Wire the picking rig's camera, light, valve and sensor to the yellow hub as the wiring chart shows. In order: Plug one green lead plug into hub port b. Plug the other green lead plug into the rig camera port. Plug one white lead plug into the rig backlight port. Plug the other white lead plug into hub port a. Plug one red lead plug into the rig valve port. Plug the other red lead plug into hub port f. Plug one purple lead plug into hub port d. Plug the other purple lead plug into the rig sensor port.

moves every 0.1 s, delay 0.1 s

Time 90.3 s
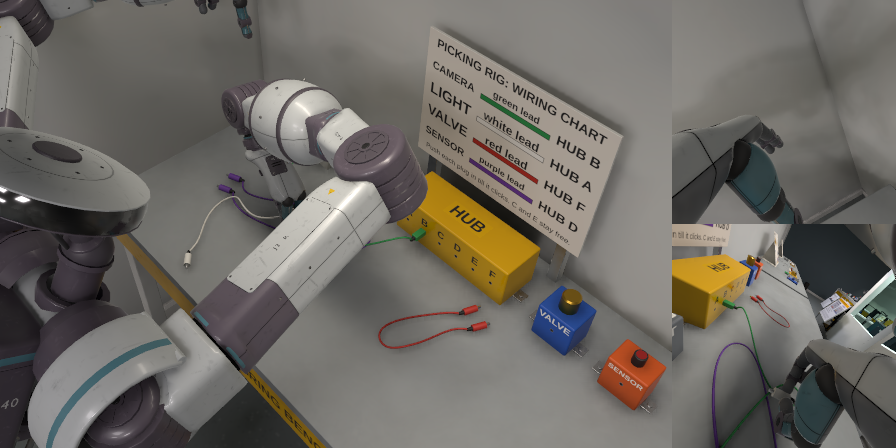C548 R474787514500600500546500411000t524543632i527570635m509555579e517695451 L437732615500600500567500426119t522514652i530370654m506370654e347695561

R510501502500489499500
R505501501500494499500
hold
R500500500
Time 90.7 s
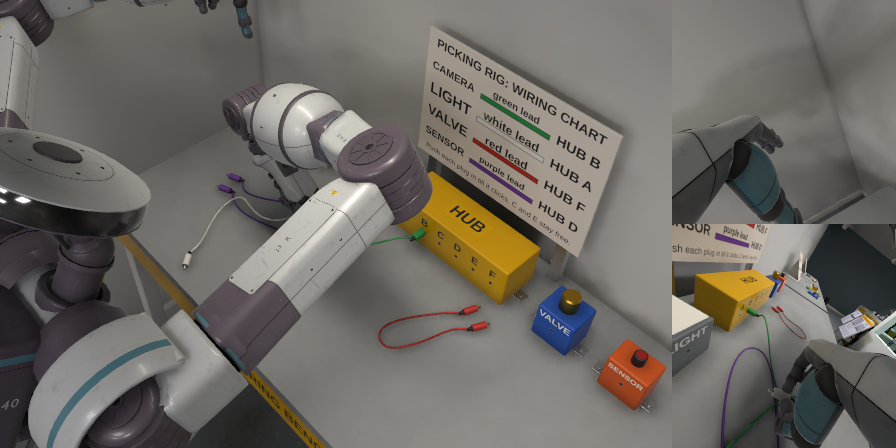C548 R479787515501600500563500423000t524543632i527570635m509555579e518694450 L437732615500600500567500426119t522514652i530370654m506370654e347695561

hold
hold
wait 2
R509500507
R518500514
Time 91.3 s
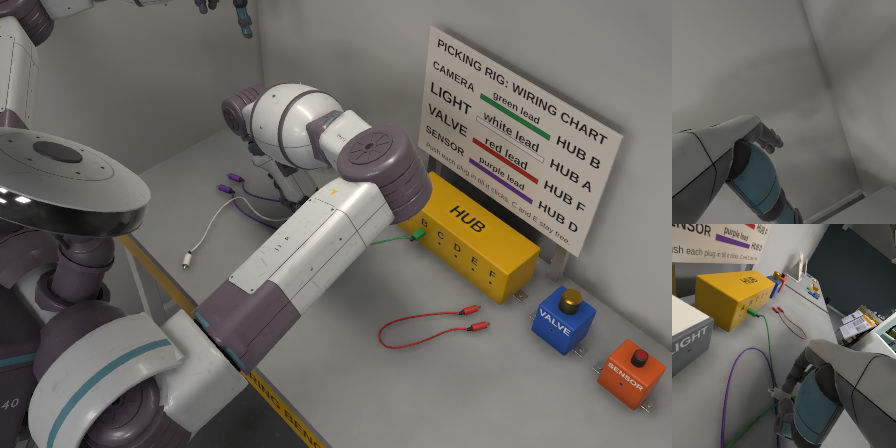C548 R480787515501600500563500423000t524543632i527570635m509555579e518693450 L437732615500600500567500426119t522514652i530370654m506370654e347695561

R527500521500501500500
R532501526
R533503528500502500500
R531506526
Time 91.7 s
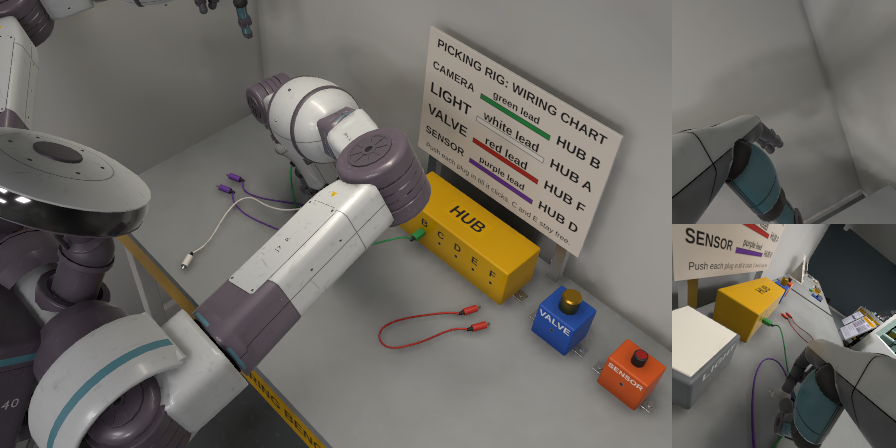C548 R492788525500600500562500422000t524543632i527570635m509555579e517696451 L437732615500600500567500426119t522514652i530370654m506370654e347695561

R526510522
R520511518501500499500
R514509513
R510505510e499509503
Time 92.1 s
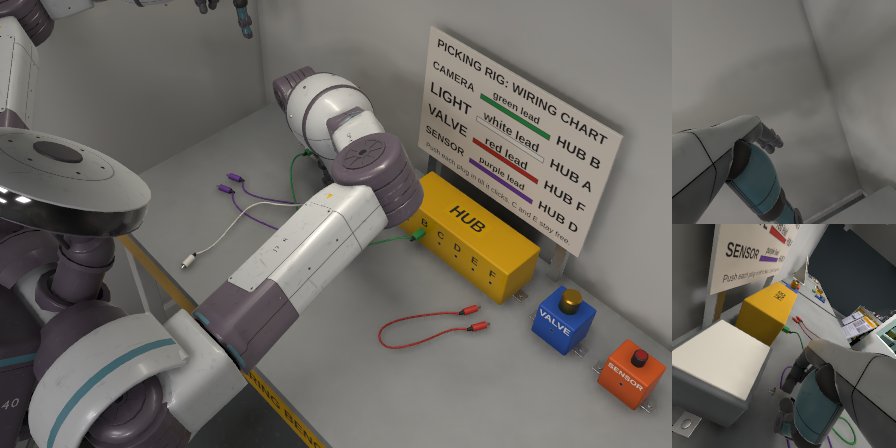C548 R501791533500600499561499421000t524543632i527570635m509555579e515701454 L437732615500600500567500426119t522514652i530370654m506370654e347695561

R507501507e501510502
R505500505e502508500
R504501503e501506500
R504500503e501503499
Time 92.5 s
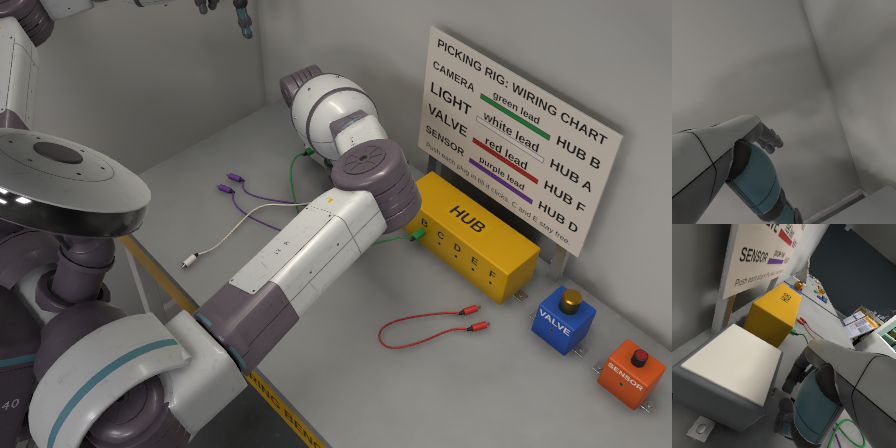C548 R504792537500600500561500421000t524543632i527570635m509555579e515705455 L437732615500600500567500426119t522514652i530370654m506370654e347695561

R503500502t502507498i501492496
R502500502
hold
hold
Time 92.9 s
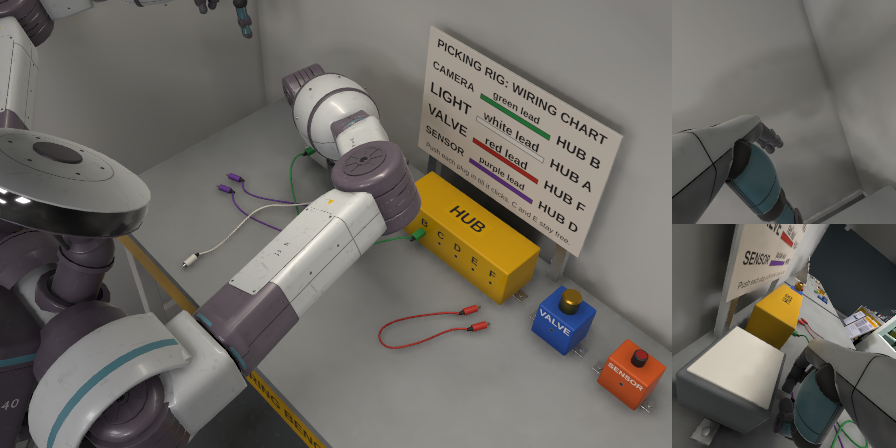C548 R506792538501600500561500421000t524542633i527570635m509555579e515706456 L437732615500600500567500426119t522514652i530370654m506370654e347695561

hold
R502500501500501500500t503512495i503488493
R503500502500502500500t503516492i503484490e501507501 Le500499500
R503500503500503500500i503484490e502512500
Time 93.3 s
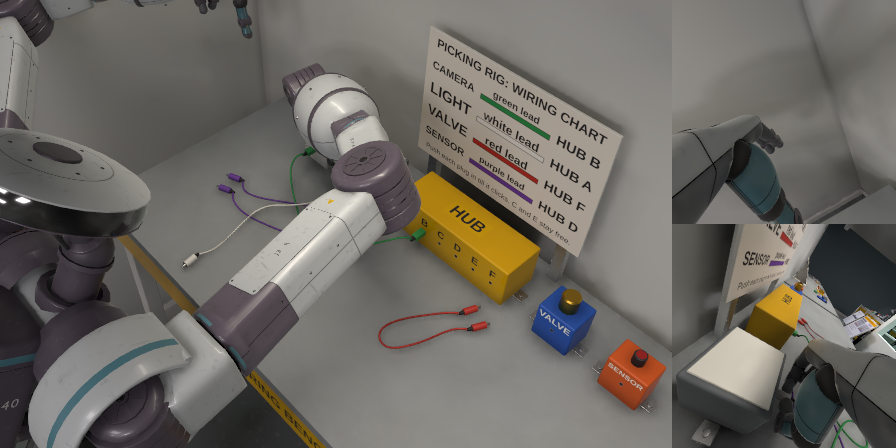C548 R506792538501600500561500421000t524543633i529570635m509555579e515706456 L437732615500600500567500426119t522514652i530370654m506370654e347695561

R504501504500504500500t504516492i502482489e501513501
R504501504500504500500t504516493e499509503
R504501505500503500500i503482490e498505502
R505501504t506516493e499506502
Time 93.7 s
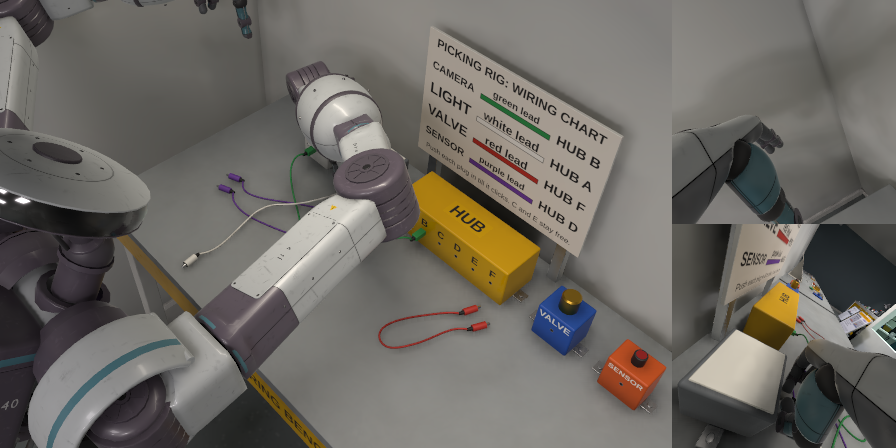C548 R506792539501600500557500418000t522544632i527570635m509555579e516711456 L437732615500600500567500426119t522514652i530370654m506370654e347695561

R506501504500501500500e500508501
R506502505e500509501
R507501506e500509501
R506502504e500508501
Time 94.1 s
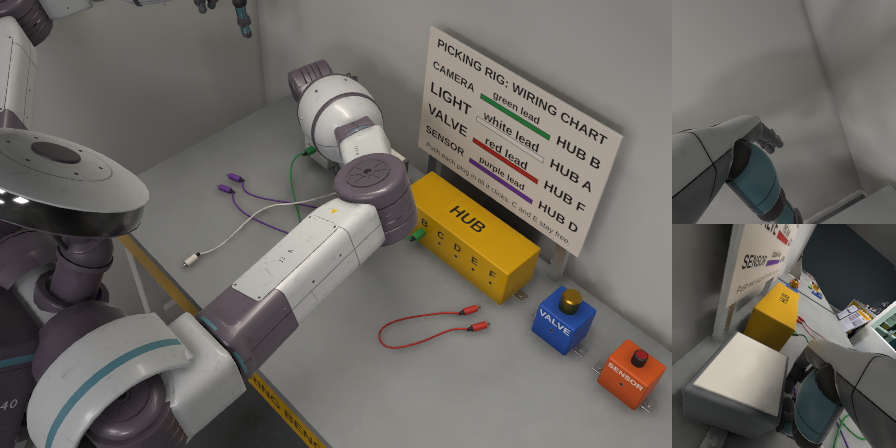C548 R507792540501600501556500417000t522544633i527570636m509555579e516713456 L437732615500600501567500426119t522514652i530370654m506370654e347694561

R507501505t505516491e499505501
R508502505e498504503
R508502506e499506501
Re500507500
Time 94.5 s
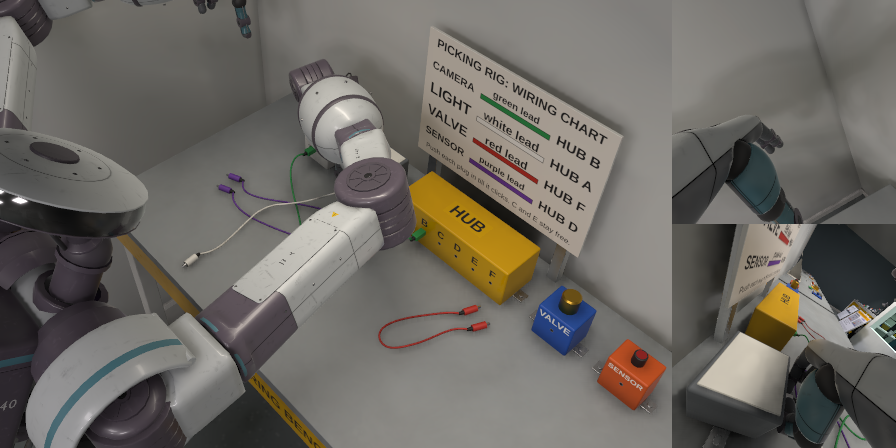C548 R508792540501600501556500417000t520545632i527570636m509555579e516716457 L436732615500600501567500426119t522514652i530370654m506370654e347694561

hold
R506502503
hold
hold
hold
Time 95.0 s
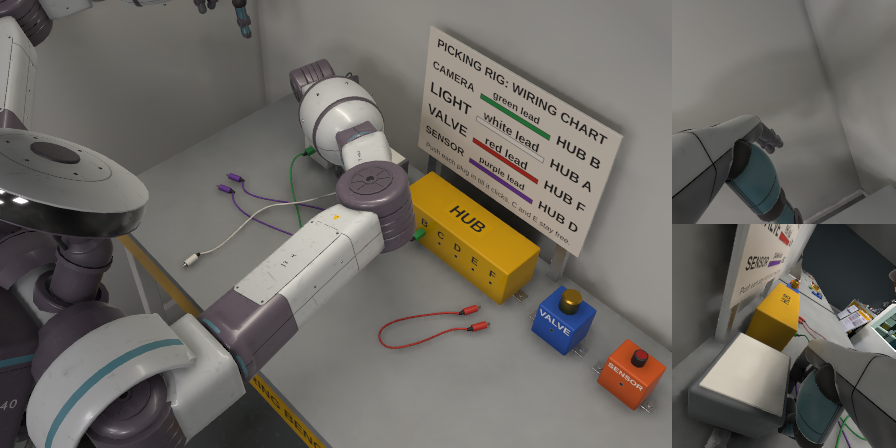C548 R508792541502600501556500417000t520545632i527570636m509555579e516717456 L437732615500600501567500426119t522514652i530370654m506370654e347695561

R504501502t504508496i502491495
R503501501t500501500i500499500e498493502
R503501501t500499500i500501500
R502499501
R498490498t501499500i500501500e498483500
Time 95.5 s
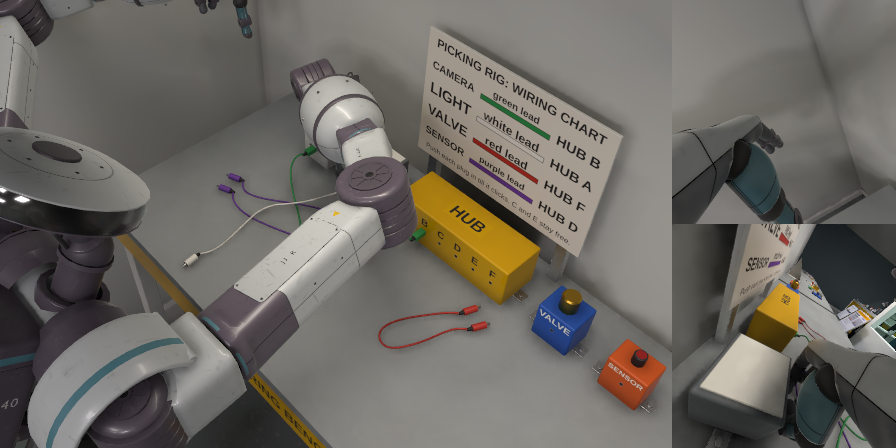C548 R508792541501600501556500417000t518543632i527571636m509555579e516715456 L437732615500600500567500426119t522514652i530370654m506370654e347694561

R493478493i500501500e498466497
R480469484500504500500t501496500i499505500m500500501e498457494 Le500501500
R470469476500510501500t503492501i499509499m500499507e496454493
R468476476499520501500t503493501i499508499m500498509e493465497
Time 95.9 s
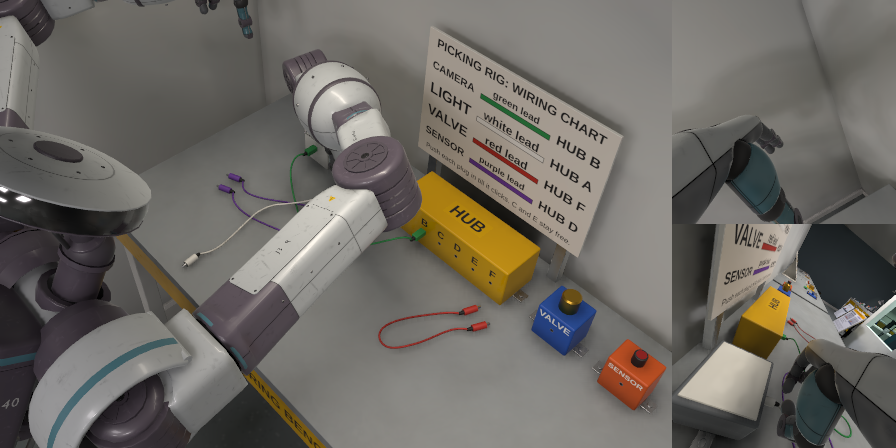C548 R503783536502600501552500415004t520540633i527575636m509555580e515703455 L437732615500600500567500426119t522514652i530370654m506370654e347694561

R470485481499528501500t503496500m500499509e495483499
R472494485498532502500t502499500m500500507e500499499
R474495487499533502500e505504497
R473497486499533502500e509505493
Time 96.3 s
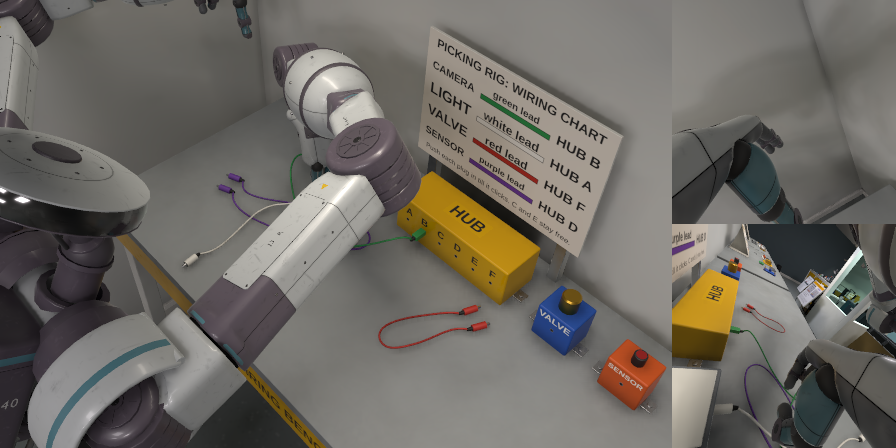C548 R490776528502600501514500401012t524535633i526581635m509554591e514693454 L437732615500600500567500426119t522514652i530370654m506370654e347695561

R472497486499533502500m500501501e510504492
R472498487499534502500e512501488
R472500487499534502500e516503484
R473499488500533502500e520508482
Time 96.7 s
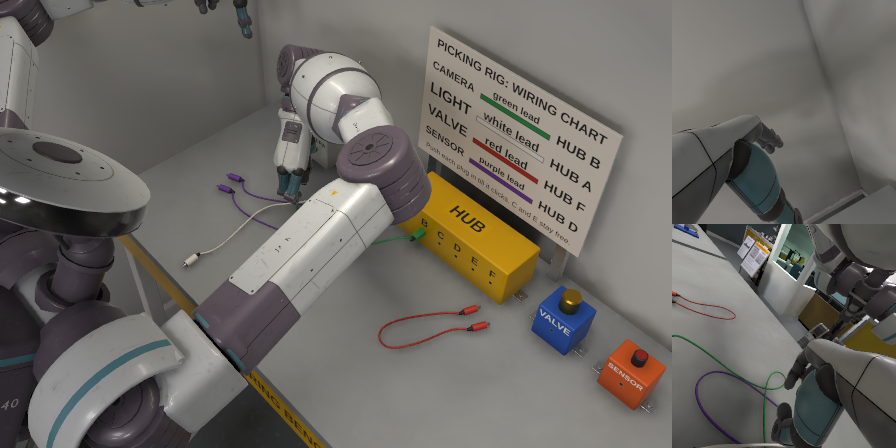C548 R478776522502600500465501406012t524535633i526581635m509555593e518694450 L437732615500600500567500426119t522514652i530370654m506370654e347695561

R472500488500533502500e521507479
R472500488500533502500e519499477
R472500487500533502500e518495476
R472500487500533502500e518492473
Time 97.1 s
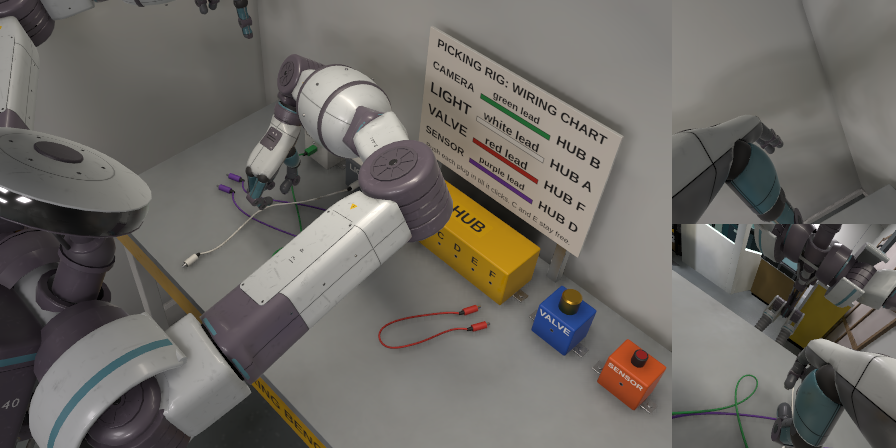C548 R468776517502600500430501429012t524535633i526581635m509555593e525694442 L437732615500600500567500426119t522514652i530370654m506370654e347695561

R471502488501533502500e517490472
R471503488501533502500e515489473
R472503488501533502500e512485474
R472505488501533502500e508481476
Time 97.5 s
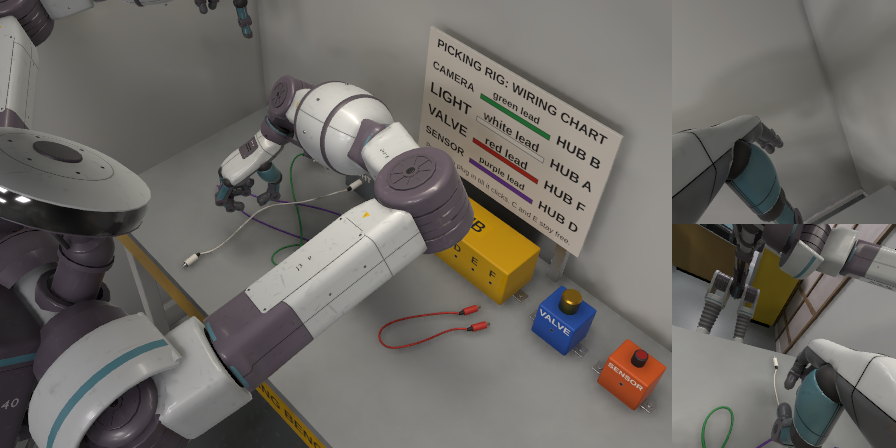C548 R456776512502600500405502470012t524535633i526581635m509555593e531689432 L437732615500600500567500426119t522514652i530370654m506370654e347695561

R472507488501533502500e501473480
R473509488501533502500
R473510489502533501500
R474513490502531501500e466445502
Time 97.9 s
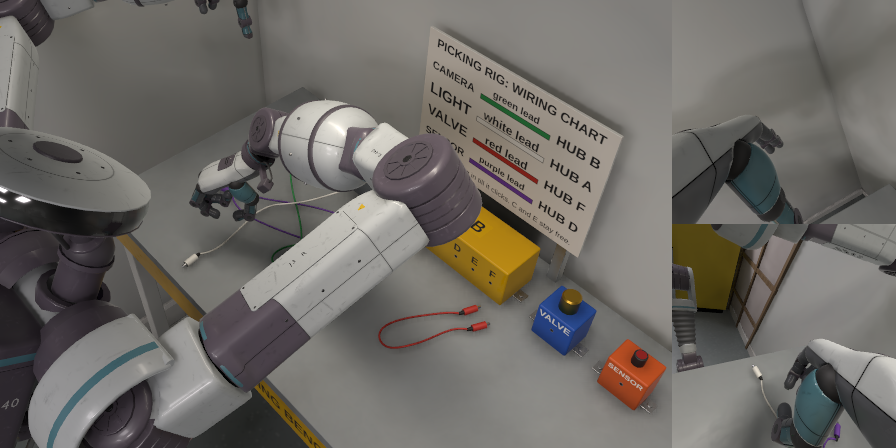C548 R443780506501600500403501524012t524535633i526581635m509555593e530676425 L437732615500600500567500426119t522514652i530370654m506370654e347695561

R475516490501529501500
R478521491501524501500
R480524492501517500500
R485523493501509500500
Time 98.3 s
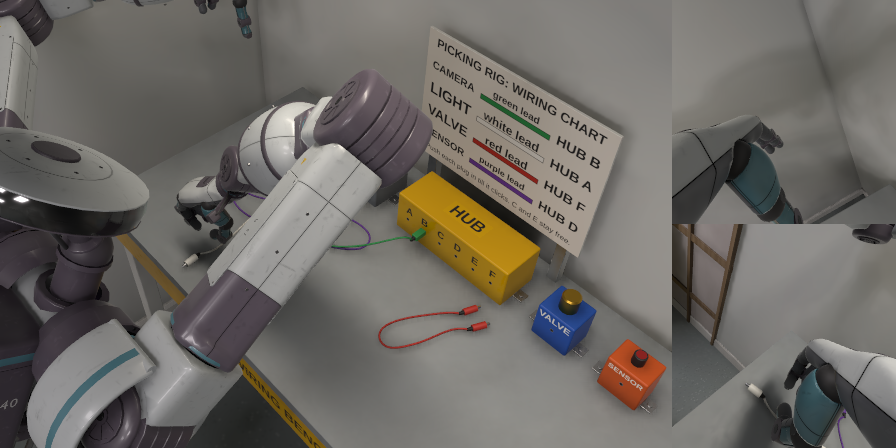C548 R434786503501600500418501557012t524535633i526581635m509555593e512654430 L437732615500600500567500426119t522514652i530370654m506370654e347694561

R490519495
R495512497
R499504499501500500500
hold
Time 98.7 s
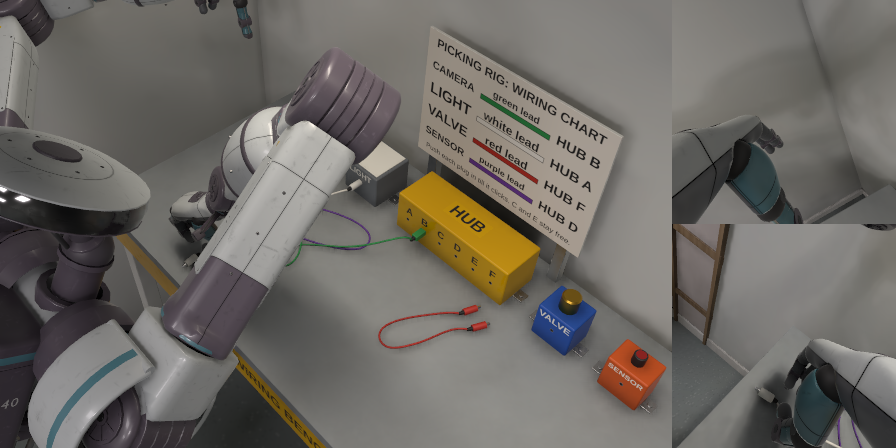C548 R429794501501600500423500564012t524535633i526581635m509555593e502651437 L437732615500600500567500426119t522514652i530370654m506370654e347694561

R499500500
hold
hold
hold
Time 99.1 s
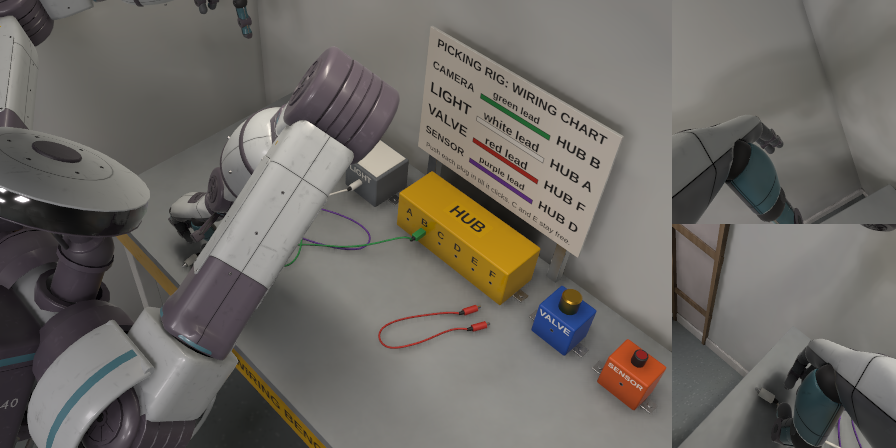C548 R429794500501600501423500564012t524535633i526581635m509555593e502651437 L437732615500600500567500426119t522514652i530370654m506370654e347694561

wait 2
R499501499500501500500
R498503498
R497504497499501500500
R497504496499501501500
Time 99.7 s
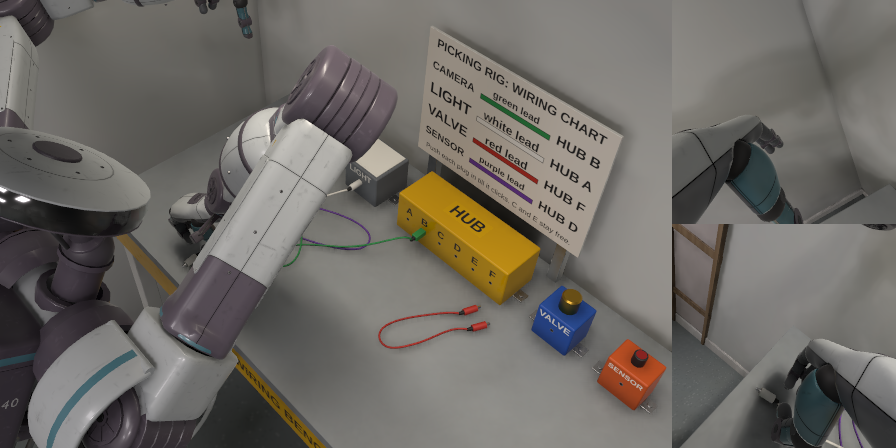C548 R429795500501600501423500564012t524535633i526581635m509555593e501651438 L437732615500600500567500426119t522514652i530370654m506370654e347694561

R497503497500502501500
R498503497
R498504497
R498505498
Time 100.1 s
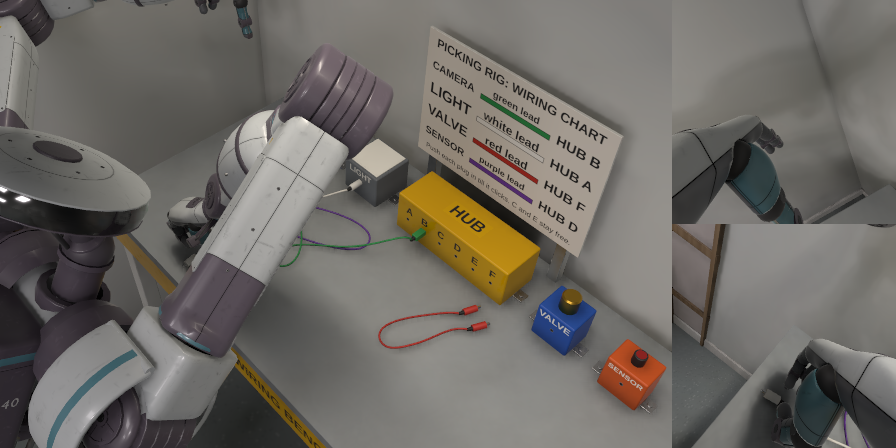C548 R428796499500600500425500566012t524535633i526581635m509555593e499651439 L437732615500600500567500426119t522514652i530370654m506370654e347694561

R498505498
R498505498e500503503
R499505498e501504503
R499505499e501504503
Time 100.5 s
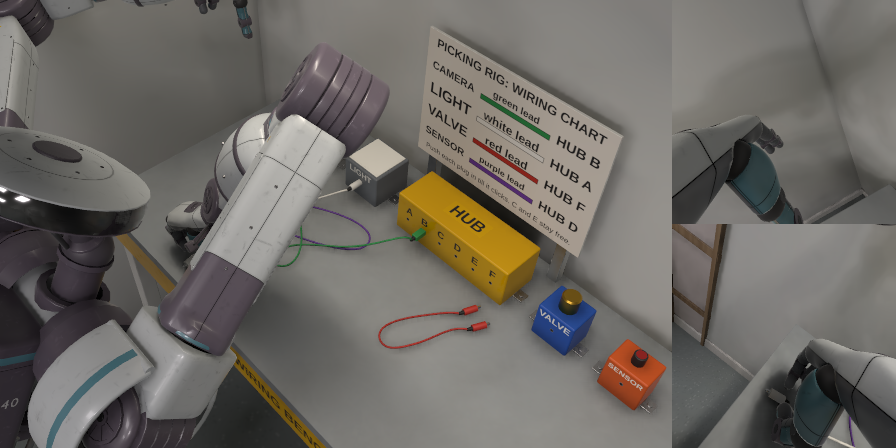C548 R427799498500600500425500566012t524535633i526581635m509555593e499652441 L437732615500600500567500426119t522514652i530370654m506370654e347694561

R499505499e501504503
R499505499e501504503
R500505500e501505503
R500505500e502505503
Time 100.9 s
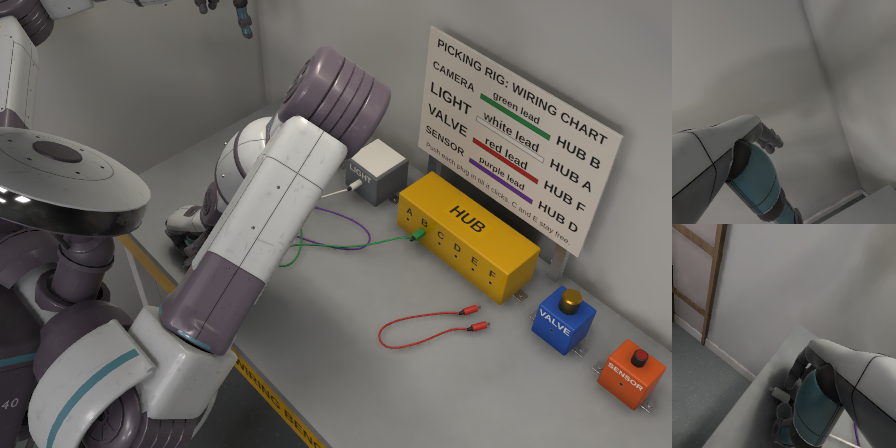C548 R426801497500600500425500566012t524535633i526581635m509555593e499654442 L437732615500600500567500426119t522514652i530370654m506370654e347694561

R500505500e502505503
R500500500
hold
hold
